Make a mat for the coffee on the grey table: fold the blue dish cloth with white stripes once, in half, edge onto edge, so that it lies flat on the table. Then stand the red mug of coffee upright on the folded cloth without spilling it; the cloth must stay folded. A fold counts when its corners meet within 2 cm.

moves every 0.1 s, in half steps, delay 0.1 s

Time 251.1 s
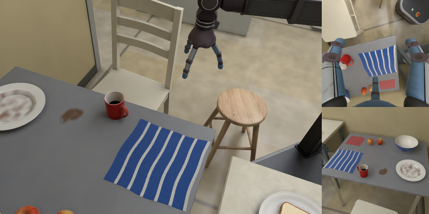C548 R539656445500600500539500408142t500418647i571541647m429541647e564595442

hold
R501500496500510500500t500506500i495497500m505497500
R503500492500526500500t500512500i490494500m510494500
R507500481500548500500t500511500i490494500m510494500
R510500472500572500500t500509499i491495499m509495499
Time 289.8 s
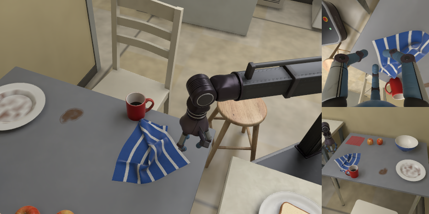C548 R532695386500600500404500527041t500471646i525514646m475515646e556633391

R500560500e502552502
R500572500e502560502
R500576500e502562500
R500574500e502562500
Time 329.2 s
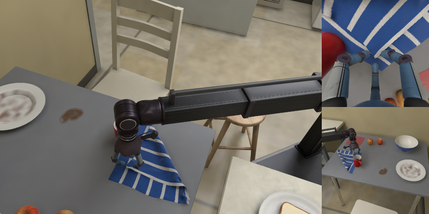C548 R480715380500600500483500402032t500476646i521512647m479512646e505654384

hold
hold
R500506500
R500518500e500518502
R500530500e500530502
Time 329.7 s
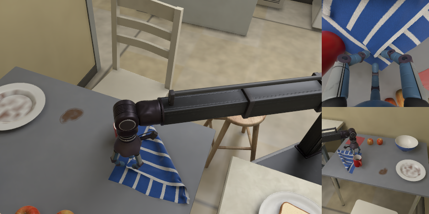C548 R480715380500600500483500402032t500476646i521512647m479512646e505654384

R500536500e500536502
R500530500e500530502
hold
hold
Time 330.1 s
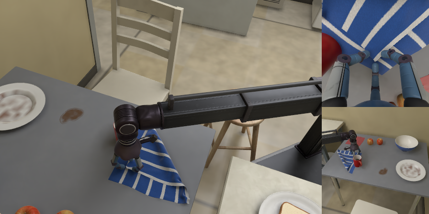C548 R480720380500600500483500402032t500476646i521512647m479512646e505658384

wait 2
Rt500503500i497498500m503499500
Rt500505500i496498500m504498500
Ri496498500
Rt500505500i496497500m504498500
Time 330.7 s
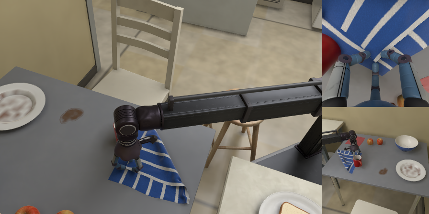C548 R480721380500600500483500402027t500479646i519511647m481511646e505659384

Rt500505500i496497500m504498500
Rt500505500i496497500m504498500
Rt500505500i495498500m504497500
Rt500505500i495498500m504497500
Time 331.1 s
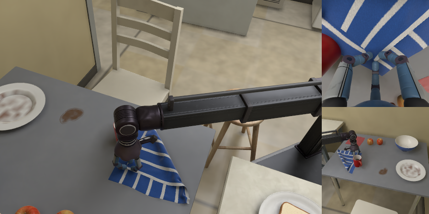C548 R480721380500600500483500402016t500485646i515508647m486509647e505659384

Rt500505500i495498500m504497500
Rt500505500i495497500m504498500
Rt500505500i495497500m505498500
Rt500505500i495497500m505498500
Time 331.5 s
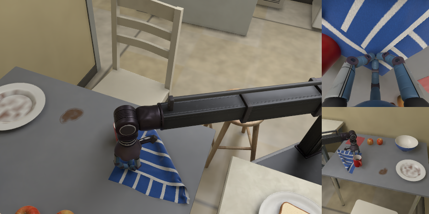C548 R480721380500600500483500402005t500491647i509506647m490506647e505659384

Rt500505500i495497500m505497500
R500500502t500506499i494496499m505497499
R502500502t500507499i493495498m507496499
Rt500503498i496497497m506496498
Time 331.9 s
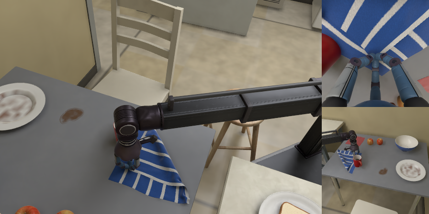C548 R480721380500600500483500402000t500494648i507504649m492505649e505659384

Rt500509495i489493493m511493493
Rt500515492i482489489m518490489
Rt500519490i478487485m522487485
R502500502m522487485
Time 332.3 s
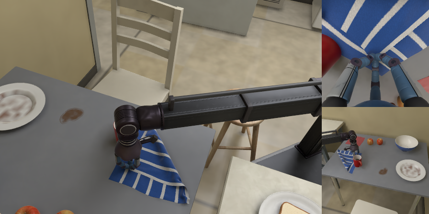C548 R480721380500600500483500402000t500495648i505503648m492505649e505659385

hold
hold
R502500500
hold
R502500500
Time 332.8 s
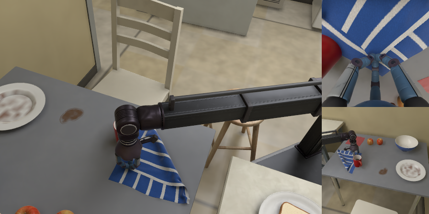C548 R481721380500600500483500402000t500495648i504504648m492505649e505659385

hold
hold
hold
R500490500e502490502
R500478500e502478502
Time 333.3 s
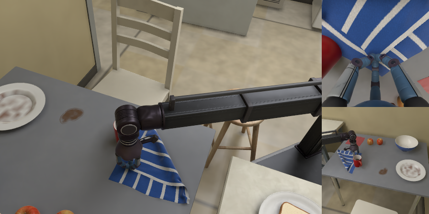C548 R481721380500600500483500402000t500495648i504505648m492505649e505659385

R500466500e502466502
R500468500e502470502
R500480500
hold
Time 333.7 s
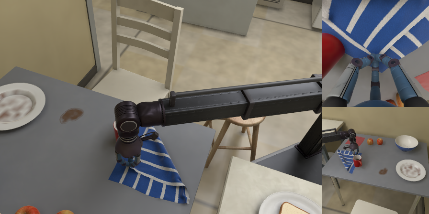C548 R481716380500600500483500402000t500495648i504505648m492505649e505655385

hold
hold
hold
hold
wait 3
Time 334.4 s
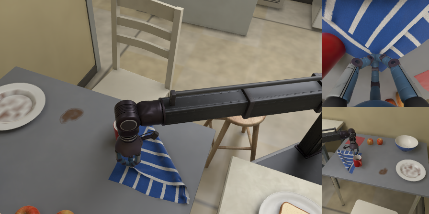C548 R481716380500600500483500402000t500496648i503506648m494502648e505654385

hold
hold
R502500500495500511500t500501499i500496498m504500498
R502498502491500521500t500500499
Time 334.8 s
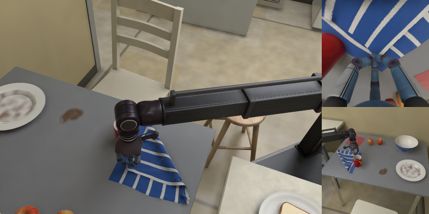C548 R481716380499600500483500402000t500495648i504506649m492503649e506654385

R506492503483500537500i500496498
R506482503479500549500t500503498i497495497m507498497
R511470505476500558500t500506497i494494496m509496496
R515456506475500564500t500504498i496495497m507497497
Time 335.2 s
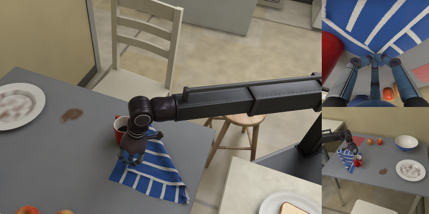C548 R481715380481598492484488402000t500494648i505505648m492503649e515654389

R521444509473500564500
R532432514473500564500
R545424520474500562500
R560420524476500558500m506498497
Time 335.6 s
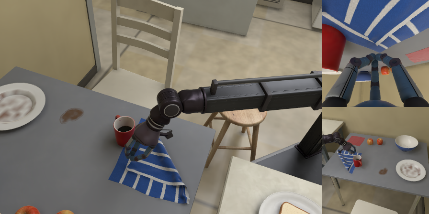C548 R484704382446581477492468406000t500494648i505505648m492503649e542654399

R573424530479500551500
R584432535482500543500
R592444538487500534500
R596454537489500526500t500503498
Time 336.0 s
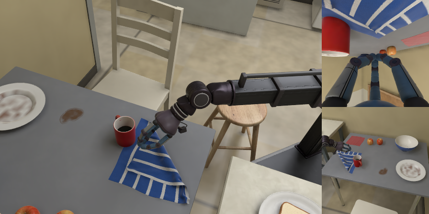C548 R496693386428562469502457410000t500494648i505505648m492503649e565654408

R600464539491502519500i496496498
R603474540494500515500i496496497
R604484540t500504498i495496497m507498496
R605492542499500504500
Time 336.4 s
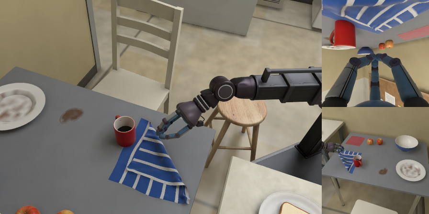C548 R512688393423554467506454411000t500493648i505505648m492503648e584654414

R603502542500500500500t500505497
R603510540501500494500i494495496m508498496
R601520541505500489500
R598530539506500483500
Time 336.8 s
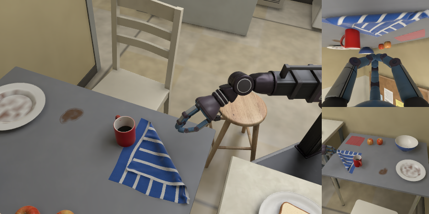C548 R528689399423556467505455411000t500494647i505505648m492503648e600654420

R596540537509500477500
R590550536512500470500
R581562533517500463500
R573572528520500455500
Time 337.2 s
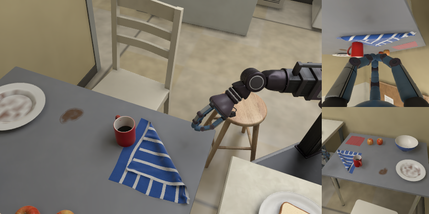C548 R543696405432567471499460409000t500493647i505505647m492503648e609654423

R558578522523500446500i495496496
R543578516526500440500t500504497
R526572511528500438500t500504498i495496497
R513562508527502436500m507498496
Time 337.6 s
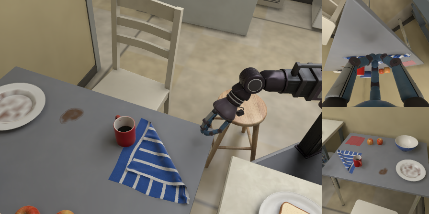C548 R551707408452585479491471405000t500493647i505505647m492503648e607654422

R505550503527502436500t500504498
R500536500527500436500
R498524498525500444500m507499497
R496512499518500455500
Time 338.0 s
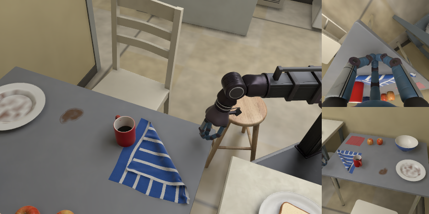C548 R553715409487599495483493402000t500493647i505505647m492503648e585654414

R498504500512500472500
R498500500506500485500t500503498
Ri495496497
hold
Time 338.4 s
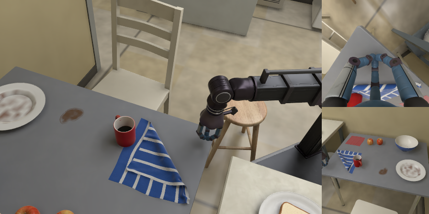C548 R553716409499600500483500402000t500493646i505505647m492503648e578654412

hold
hold
Rt500493499i505502500m495505500
Rm496505500
Rt500493500m496504500
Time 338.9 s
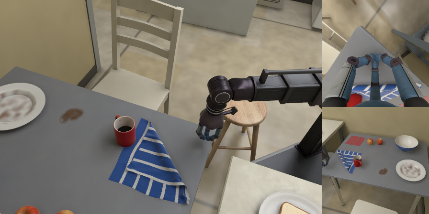C548 R553716409500600500483500402003t500490646i507505647m491505647e578654411

Rt500497501i505502500m495503500
Rm495502500
Ri502500500
Rm496502500
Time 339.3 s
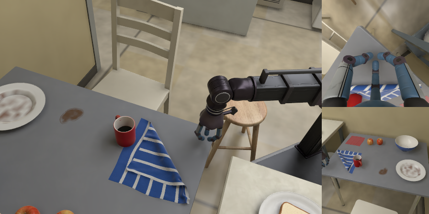C548 R553716409500600500483500402014t500485646i512508647m485509647e578654411

Rt500501500m496502499
Rm496502499
Rm496502499
Rm496502499
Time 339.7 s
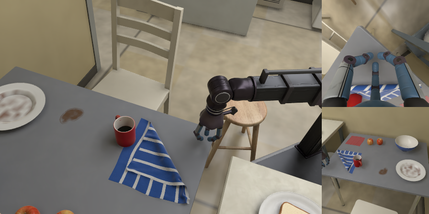C548 R553716409500600500483500402017t500486646i512507647m481511646e578654411

Rm495503500
Rm494503500
Rm494503501
Rm494503501
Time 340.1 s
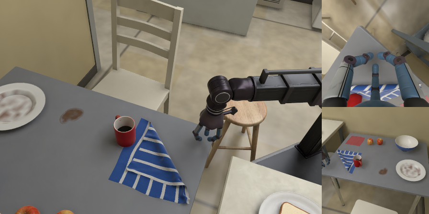C548 R553716409500600500483500402021t500486646i512507647m476514646e578654411

R502500500495500509500m494504501
R502498500491500521500m494504500
R502492500485500538500m495503500
R496482499479500551500m494503500
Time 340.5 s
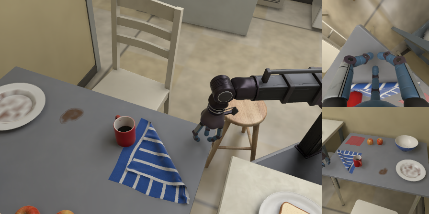C548 R553716409491600496483495402027t500486646i512507647m468519647e583654413

R479468493474500560500m494503500
R453456484474500562500m494503500
R421452471477500556500
R393454458480500547500
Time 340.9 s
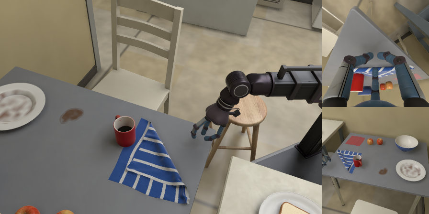C548 R548711407464592484487479403031t500486646i512507647m462522647e594654417

R374464451485502534500
R365472446489500524500
R361484445
R359492443
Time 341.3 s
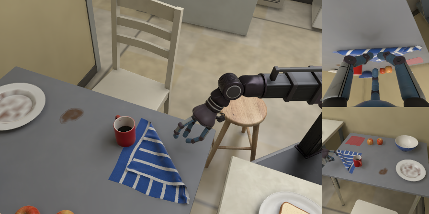C548 R528705399448582478492469405032t500486646i512507647m461522647e587655415

R357500443500500500500
R357510443503500494500
R359520443508500485500
R361530445511500474500
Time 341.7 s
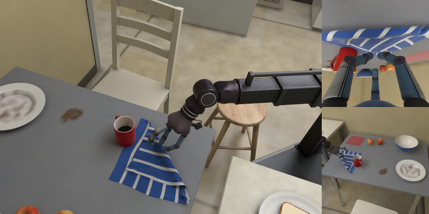C548 R506705390449583478492469405032t500486646i512507647m461522647e566654408

R376540449517500461500
R397546458521502449500
R427544472526502440500
R455534482528500438500
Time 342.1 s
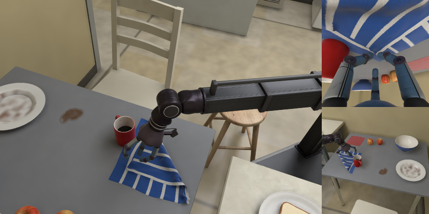C548 R487712383467593486486480403032t500486646i512507647m461522647e536655397

R477522491525500444500
R489510495518500455500
R496504499512500470500
hold
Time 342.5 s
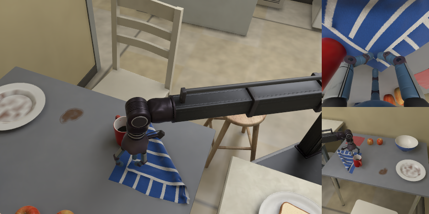C548 R484716382495600498483497402032t500486646i512507647m461522647e513654388

hold
hold
hold
hold
R501500496
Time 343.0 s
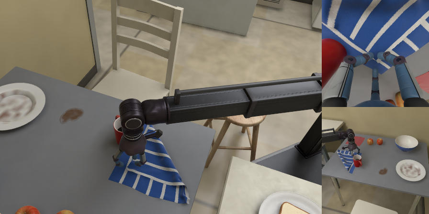C548 R484716382500600500483500402032t500486646i512507647m461522647e509654386

R505500491
hold
hold
hold
hold
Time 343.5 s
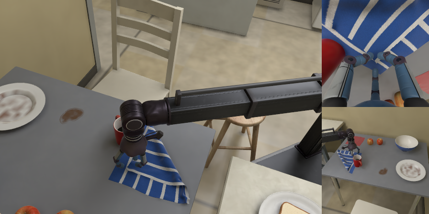C548 R485716381500600500483500401032t500486646i512507647m461522647e509654385

R500504500
R500516500e500516500
R500528500e500528500
R500534500e500534500
R500528500e500528500
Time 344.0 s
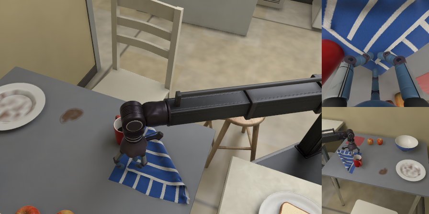C548 R485718381500600500483500401032t500486646i512507647m461522647e509656385

hold
hold
hold
hold
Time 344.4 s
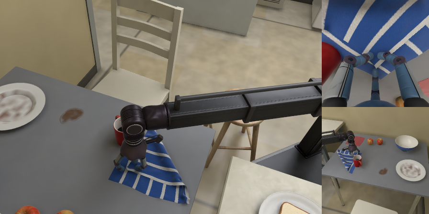C548 R485721381500600500483500401032t500486646i512507647m461522647e509660385

hold
hold
R500502500
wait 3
Rm502499500
Rm504498501
hold
Rm503498501
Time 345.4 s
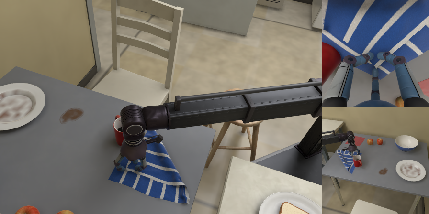C548 R485721381500600500483500401031t500486646i512507647m462522647e509660385

Rm503498501
Rm503498501
Rm504498501
Rm504498501
hold
Rm504498501
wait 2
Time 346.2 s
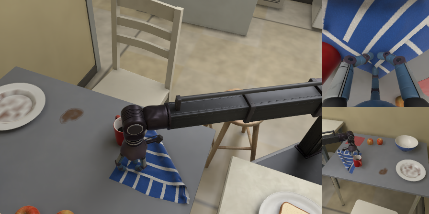C548 R485721380499600500483500401027t500486646i512507647m467519649e510660385

Rt500504500i495497499m510495497
Rm510494497
Rt500504500i495497500m509495498
Rt500505500i496497500m505497499
Ri496497500m504498500
